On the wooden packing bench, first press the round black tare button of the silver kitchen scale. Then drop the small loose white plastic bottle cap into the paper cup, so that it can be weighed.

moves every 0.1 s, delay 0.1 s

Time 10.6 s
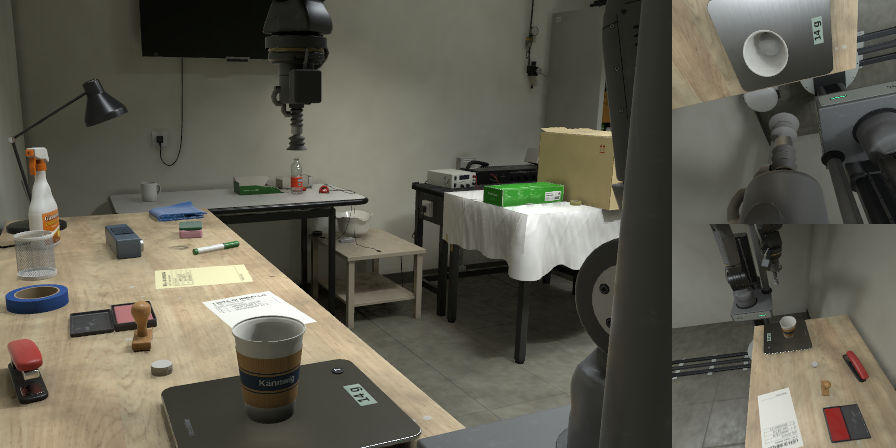C511 R487515436500600500592500539040e564460394

hold
R501503502
R502508505
R504517510
R506527514
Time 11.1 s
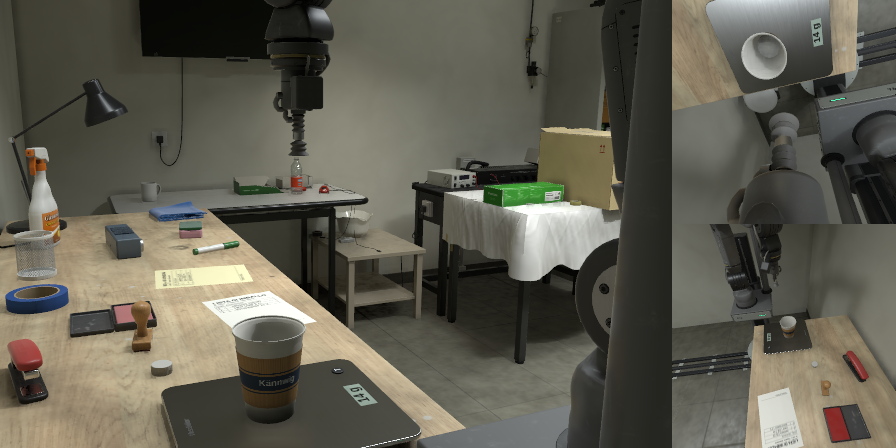C511 R488516438500600500592500540040e564460395

R507536519
R509543523
R510546524
R510547524
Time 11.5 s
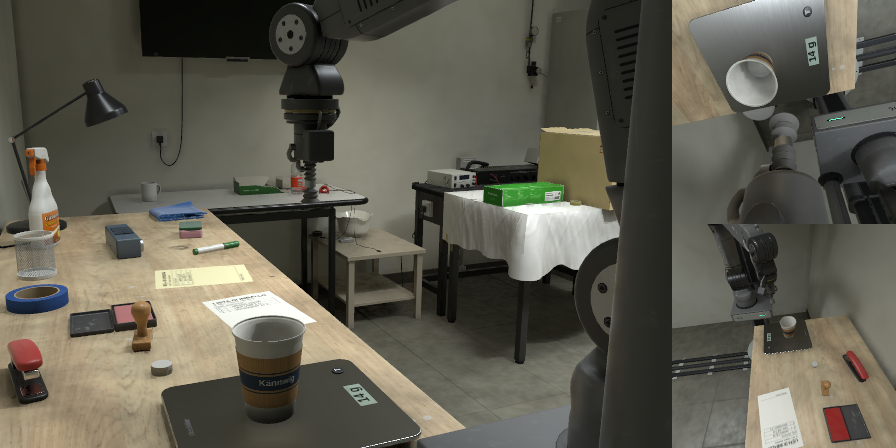C511 R491534447500600500592500540040e561460399

R509548524
R509549523
R509549521
R508549520
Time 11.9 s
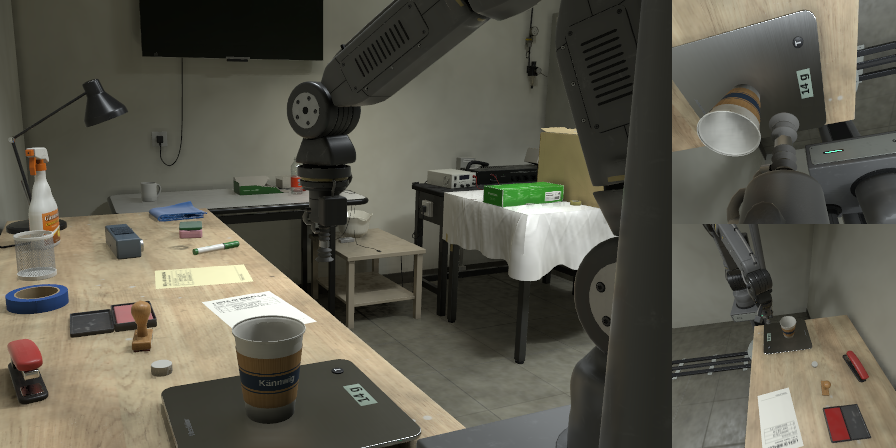C511 R495556458500600500592500539040e556463409

R507549518
R506548515
R504543511
R503536507
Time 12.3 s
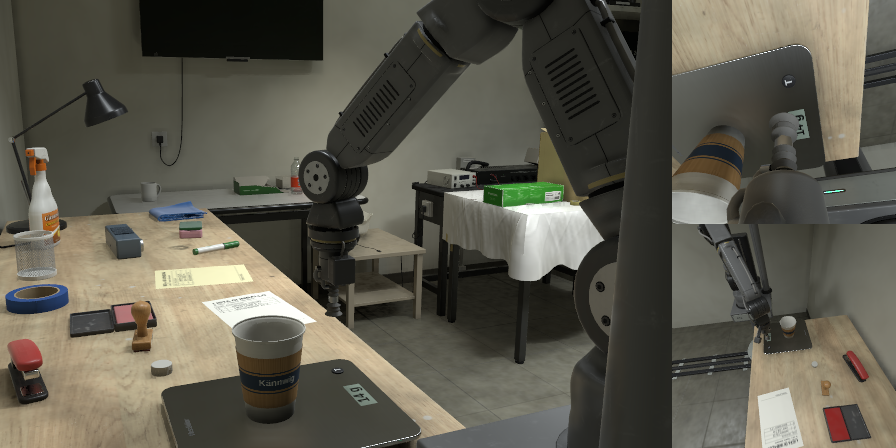C511 R498578465500600500592500540040e550470422

R502527503
R501517501
R500509500
hold
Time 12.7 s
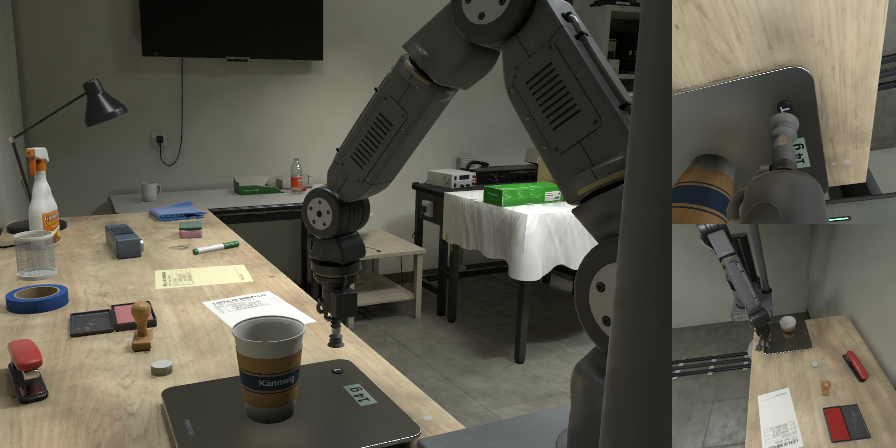C511 R499588467500600500592500539040e546475429

hold
R500501500
R500505501
R499509501
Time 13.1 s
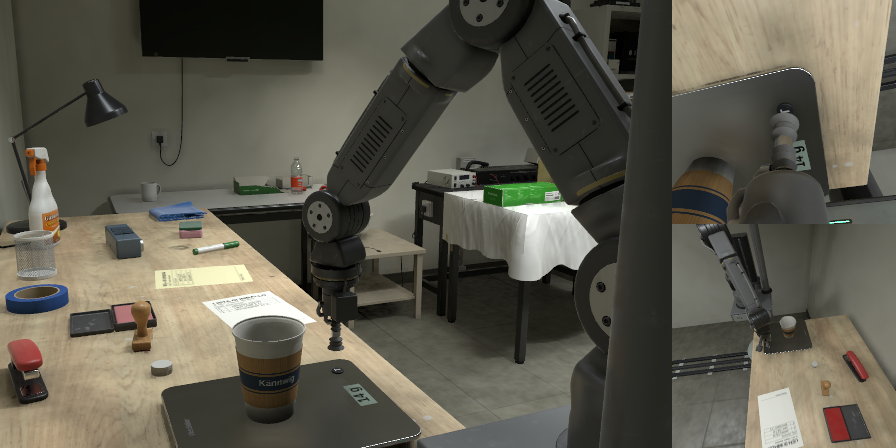C511 R499589466500600500592500539040e545475429

R499512500
R500514500
R500513500
R500511500
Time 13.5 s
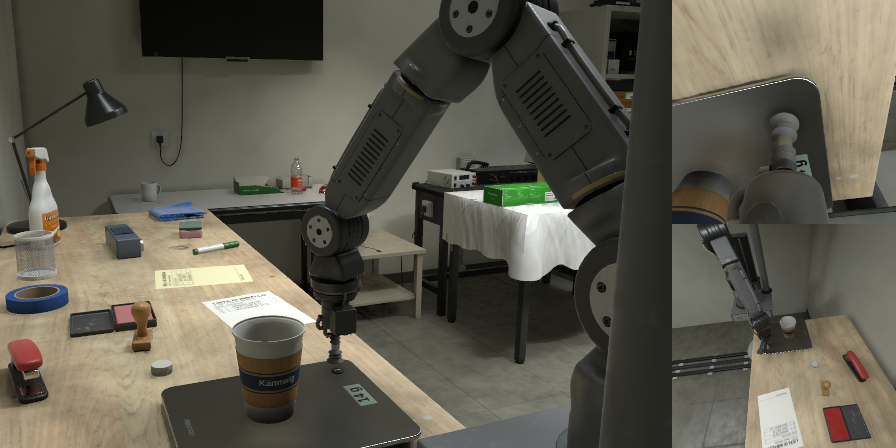C511 R498594467500600500592500540040e543478431

R500508500
R500506500
R500505500
R500504500
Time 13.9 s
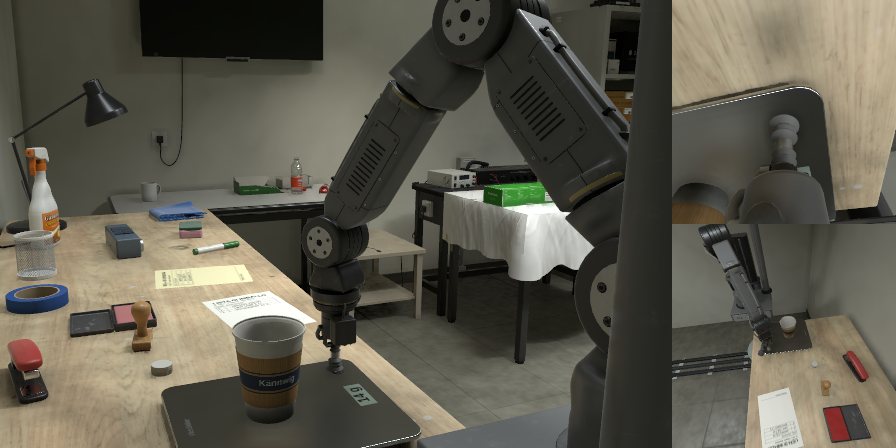C511 R498598467500600500592500539040e541480433

R500503500
R500501500
R500497500
R500492500
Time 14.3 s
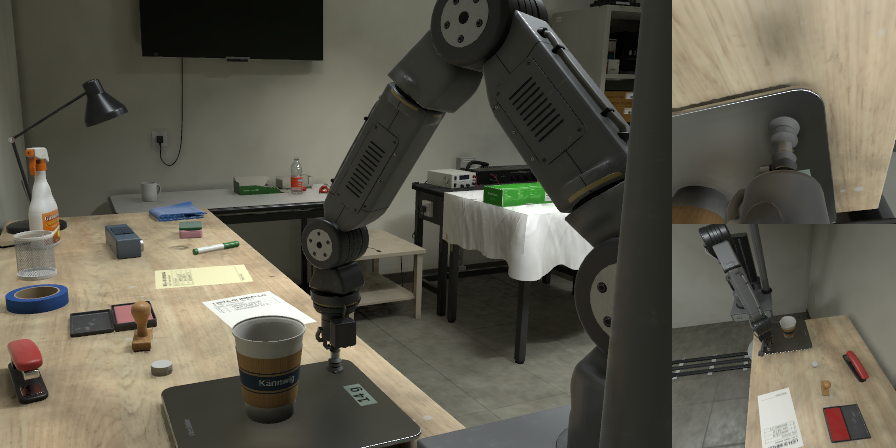C511 R498598467500600500592500539040e541480433

R500487500
R500484500
R500485500
R500490500
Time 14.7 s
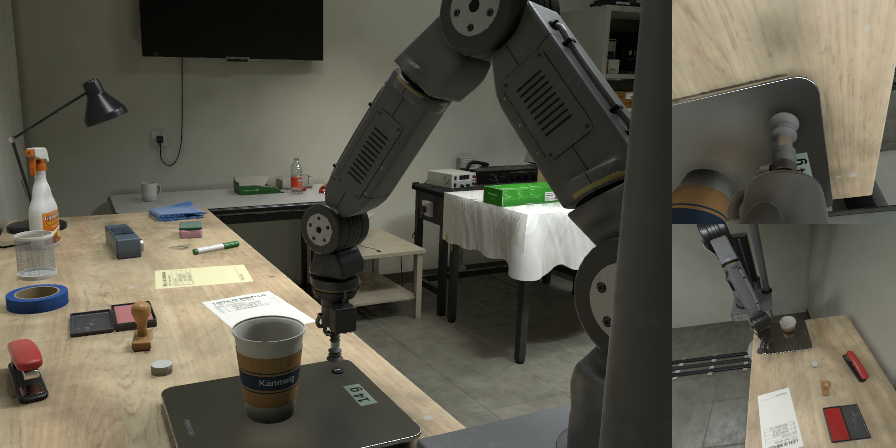C511 R498592467500600500592500539040e543478431

R500495500
hold
hold
R499495500
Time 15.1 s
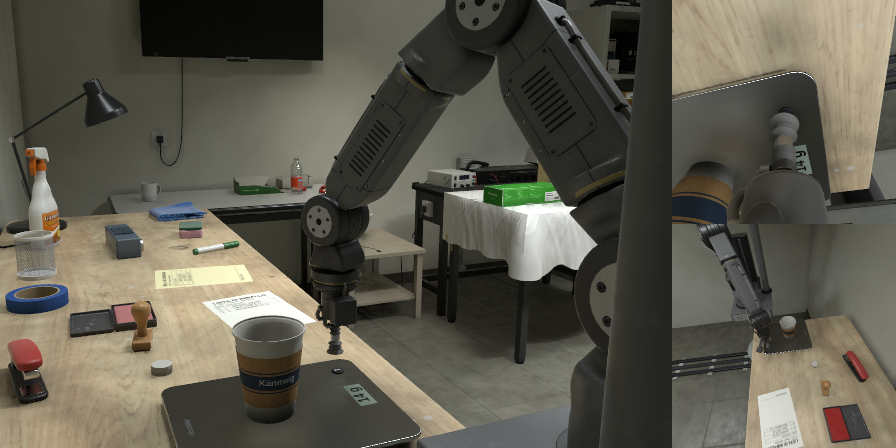C511 R498590467500600500592500539040e544476430

R496489500
R488484501
R477482503
R466484504
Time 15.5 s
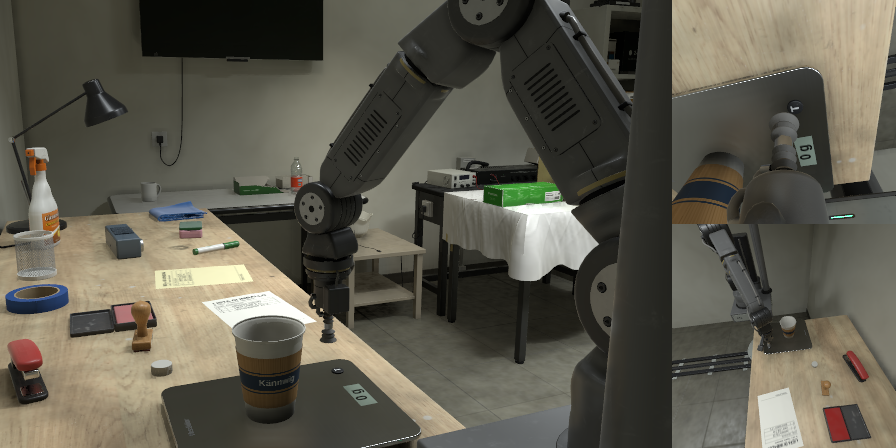C511 R494585467500600500592500540040e545475428

R457487504
R452491504
R451494505
R451497505
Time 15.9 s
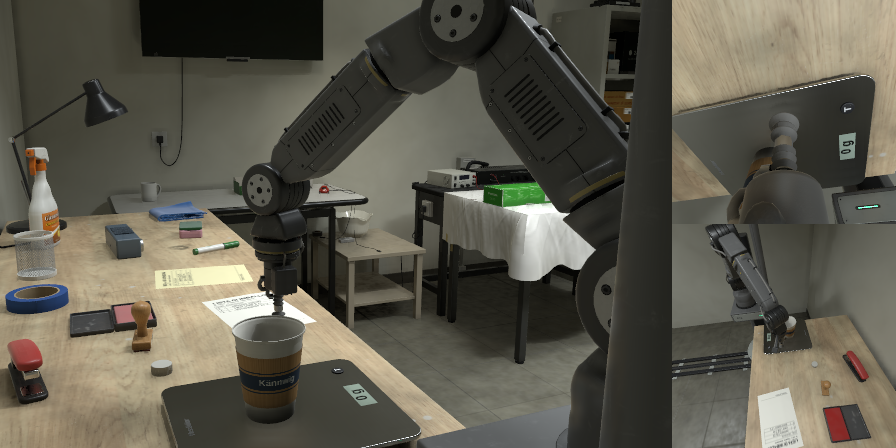C511 R475580468500600500592500540040e537480429

R450499505
R450502505
R451504505
R453507505
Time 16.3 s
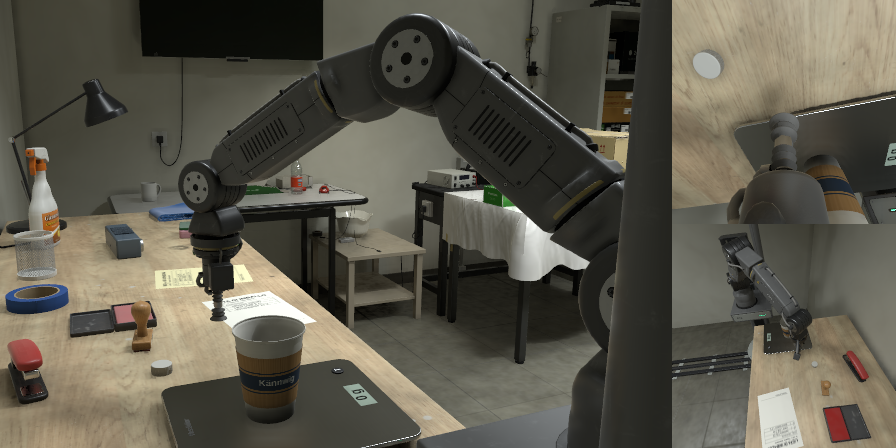C511 R453580470500600500592500539040e524491432

R457509504
R466512504
R476513503
R486512502
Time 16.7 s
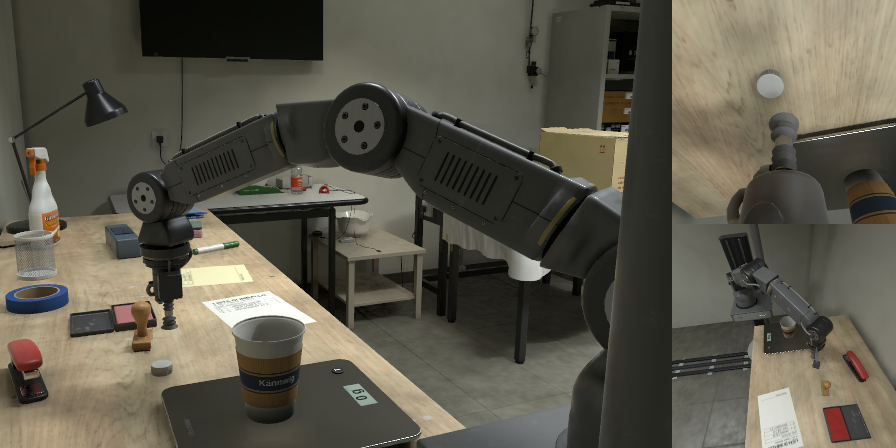C511 R436584472500600500592500539040e511509433

R494510501
R498506500
hold
hold
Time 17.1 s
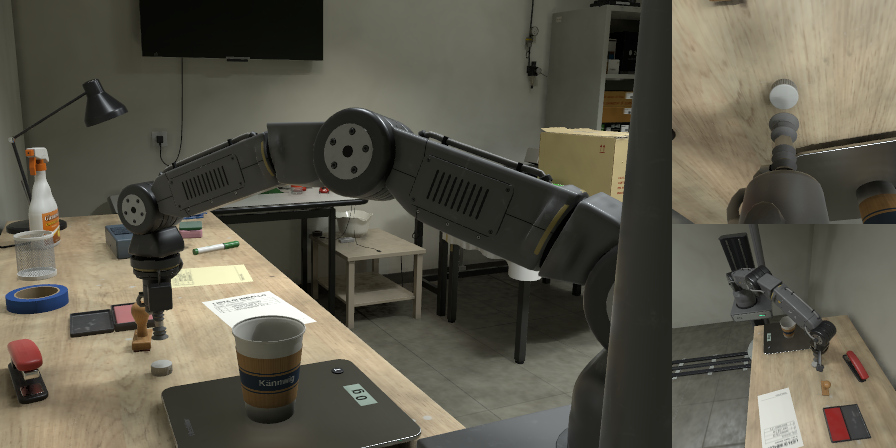C511 R433588472500600500592500539040e508516433

hold
R500505501
R500511501
R500518501
R500521500500500500460
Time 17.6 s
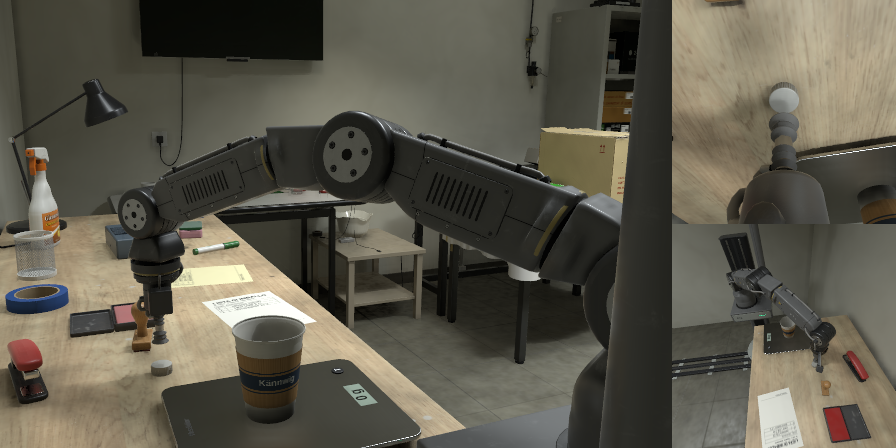C511 R433590472500600500592500539040e508517433

R500518500
R500513500
R500508500
R500506500
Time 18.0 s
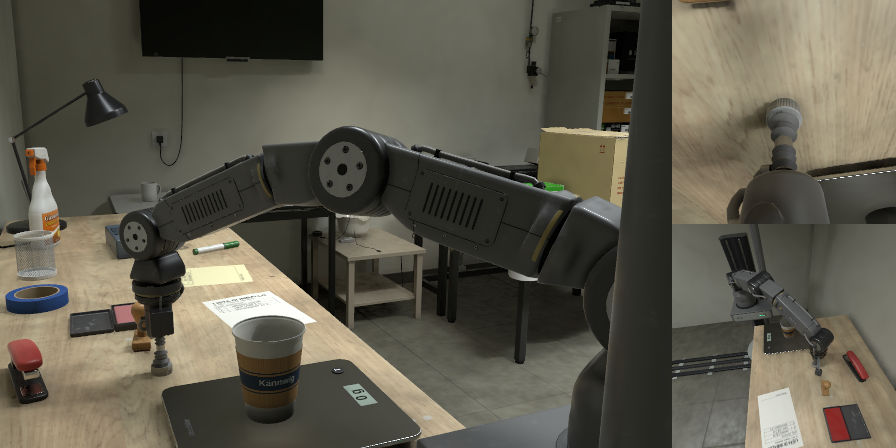C511 R433598472500600500592500539000e507521433

hold
hold
R501497500
R501489499
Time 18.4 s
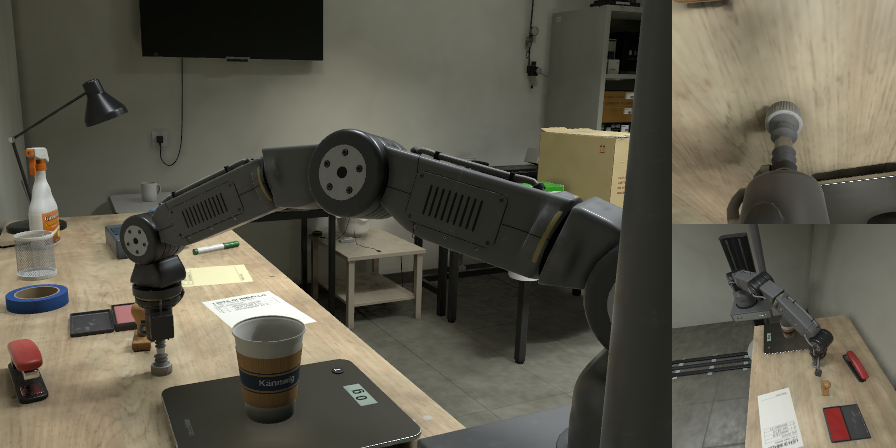C511 R433598472500600500592500539000e507522433

R503476497
R506465495
R513459489e517460497
R519456483
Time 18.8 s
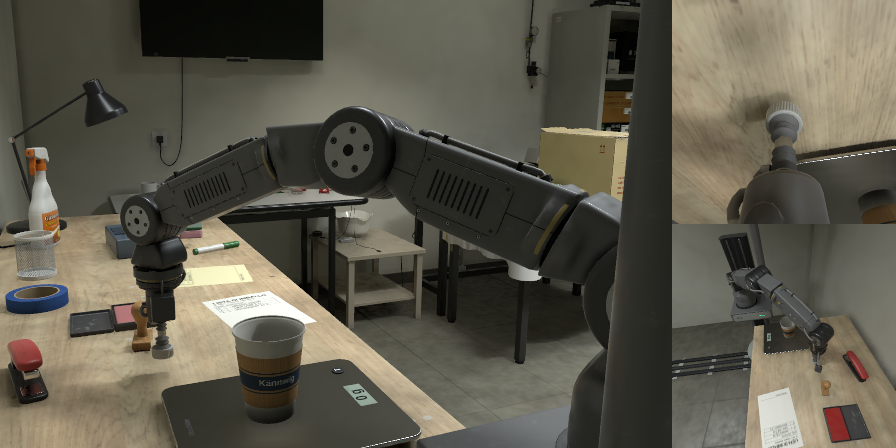C511 R435589471500600500592500539000e509514432

R526459477
R530464473
R534469470
R536474468
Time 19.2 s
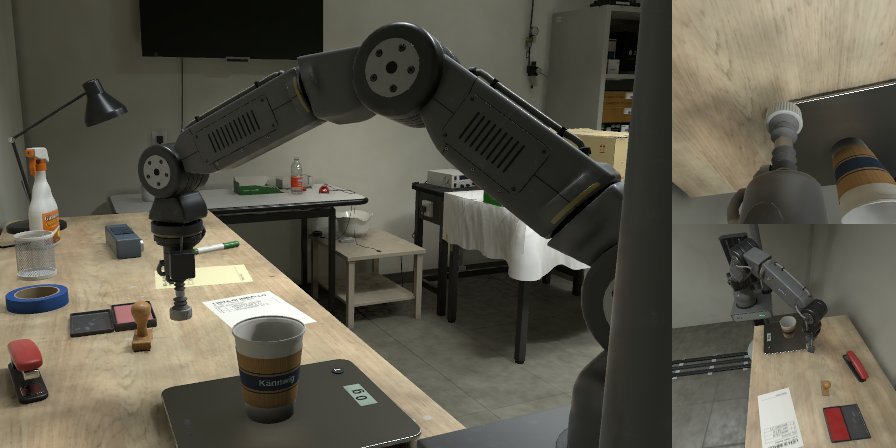C511 R446571462499600501592500540000e521492428

R537479467
R538482467
R538485466
R537488468
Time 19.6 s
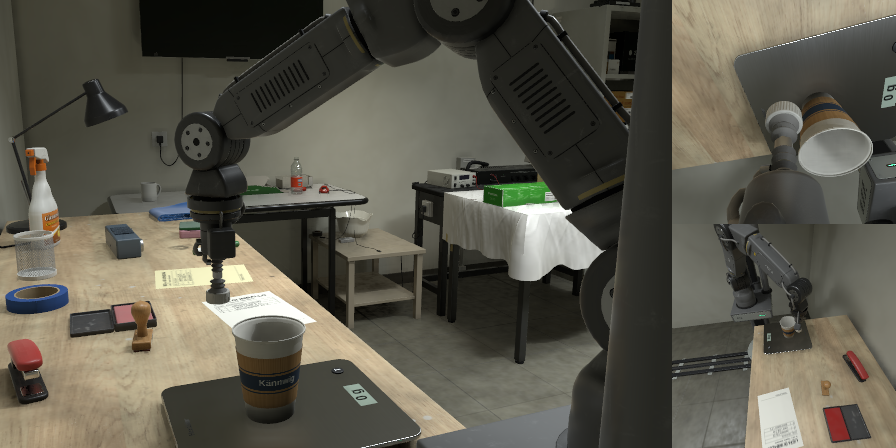C511 R462561448499600501592500539000e536474418

R531493472
R525498478
R516502485
R509504491
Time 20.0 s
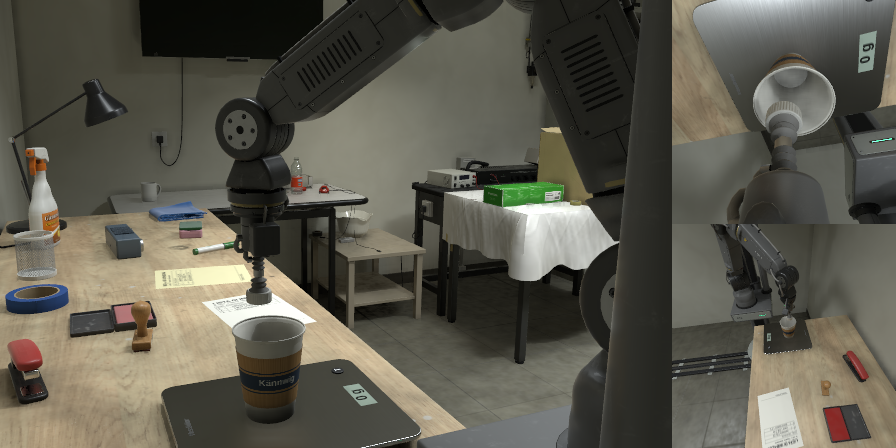C511 R477558436500600500592500539000e547465408

R504503496
hold
hold
hold
R500506501
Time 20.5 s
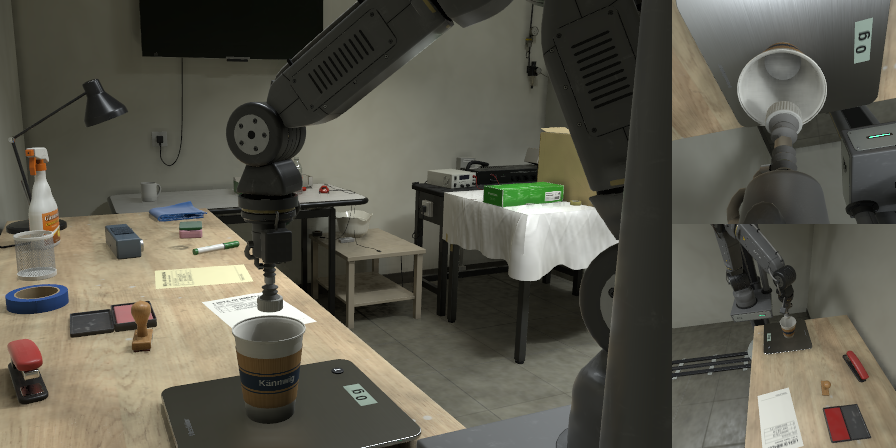C511 R479559433500600500592500539000e549465406

R500514501
R499523500
R499529500
R500532500
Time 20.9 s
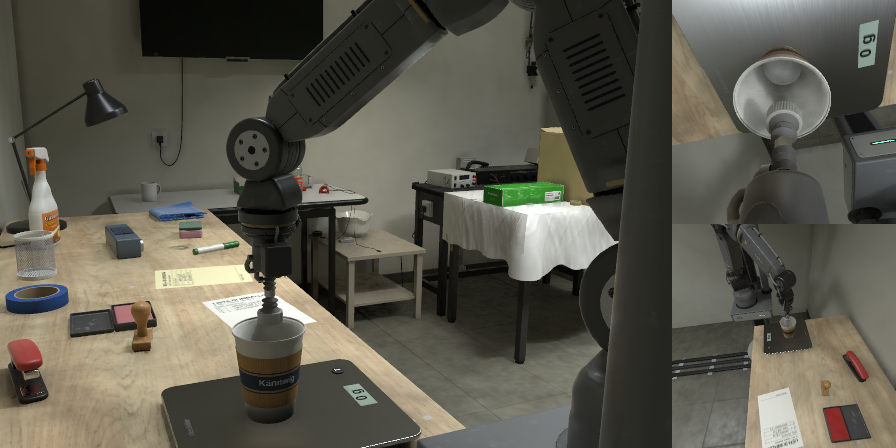C511 R479563434500600500592500539000e546466408

R500530500
R500522500
R500514500500500500530
R501507499
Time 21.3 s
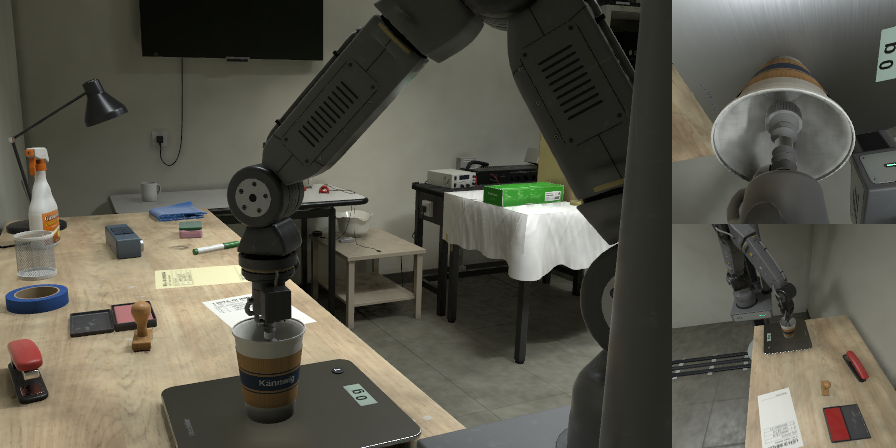C511 R479577434500600500592500539000e540470413

hold
R500500500
hold
hold
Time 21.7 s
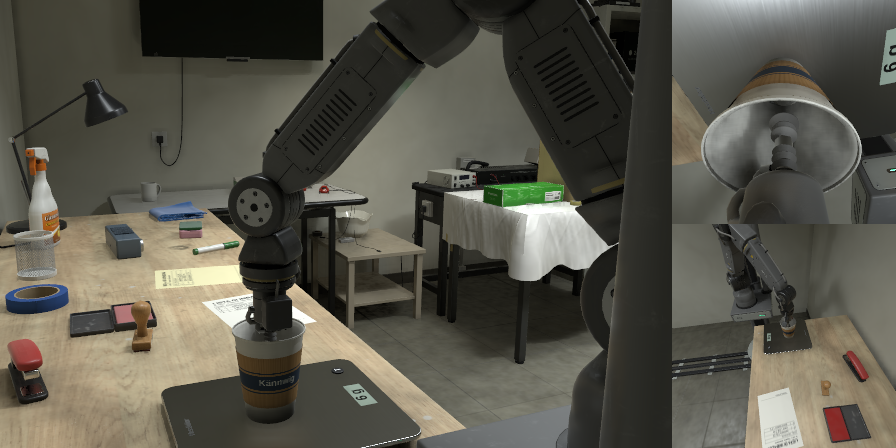C511 R479579433500600500592500539040e539470413

hold
hold
R500495500
R500488500
R500479500
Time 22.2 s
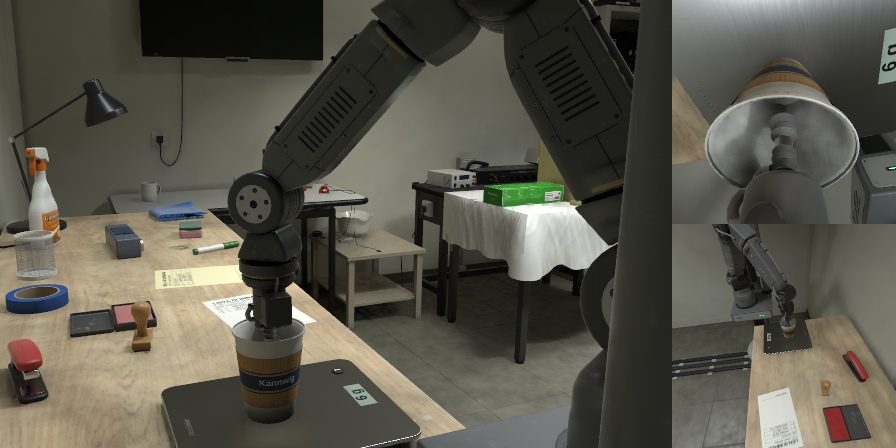C511 R479578434500600500592500539040e540470413

R500471500
R500463500
R500456500
R500455500500500500500
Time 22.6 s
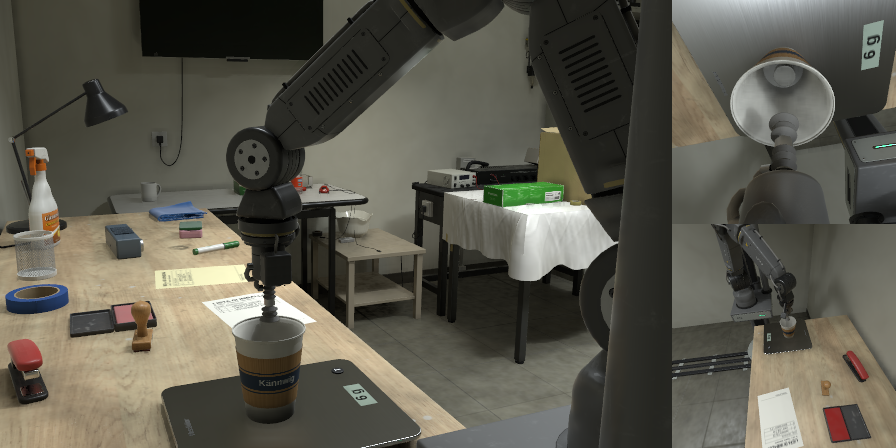C511 R479563434500600500592500539040e546466408

R500458500
R500466500
R500473500
R500481500
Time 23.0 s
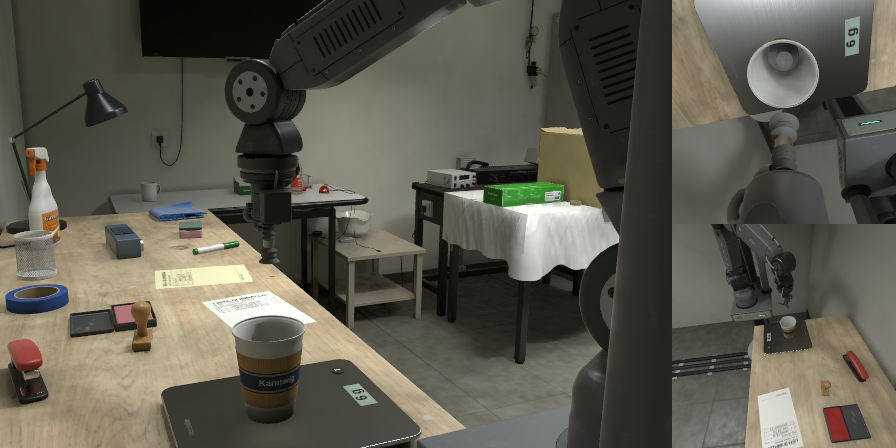C511 R479546433500600500592500540040e553463403

R500488500
hold
hold
R500500500
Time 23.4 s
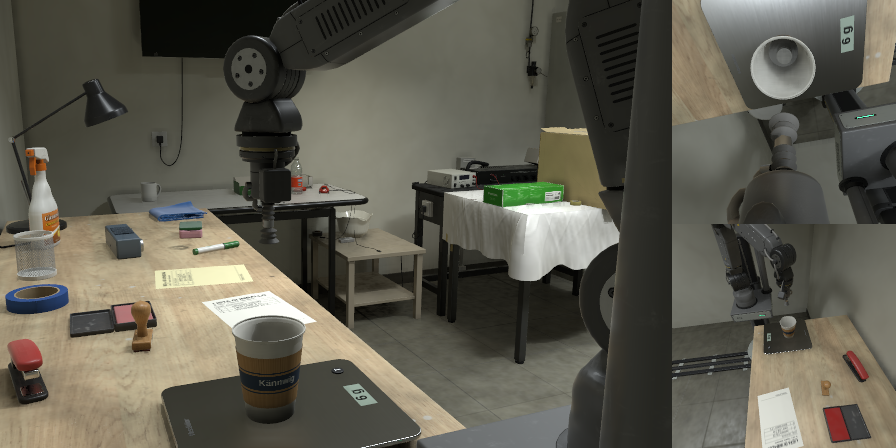C511 R479542433500600500592500539040e555462401

hold
hold
hold
hold
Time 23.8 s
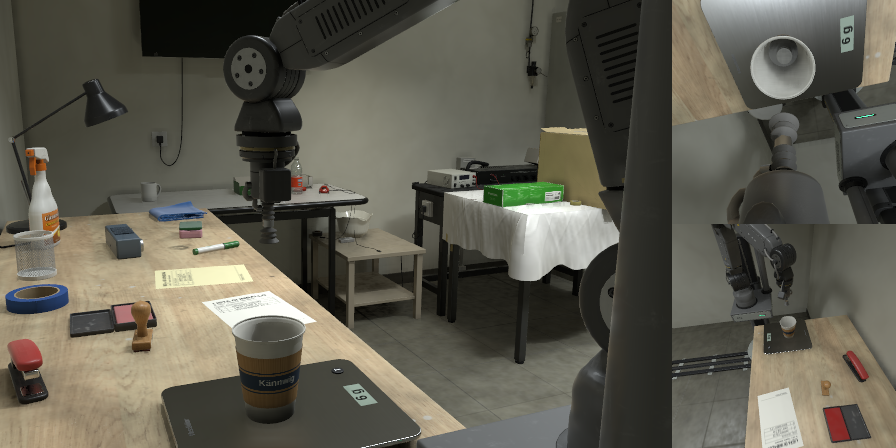C511 R479542433500600500592500539040e555462401

hold
hold
hold
hold
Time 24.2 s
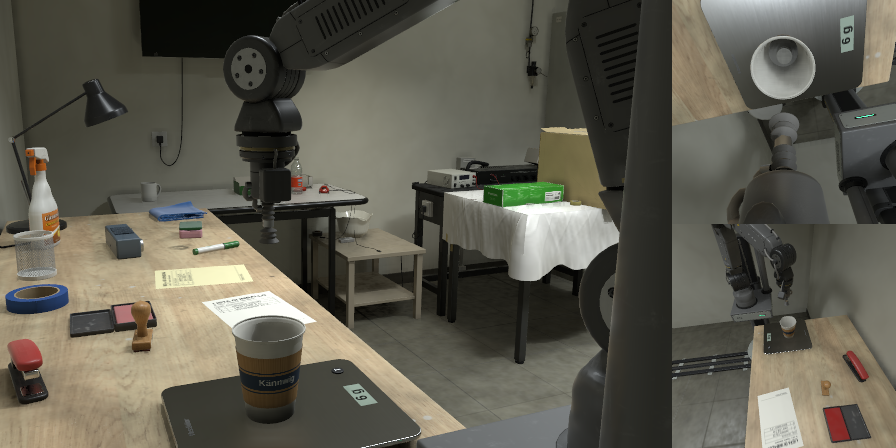C511 R479542433500600500592500539040e555462401

done
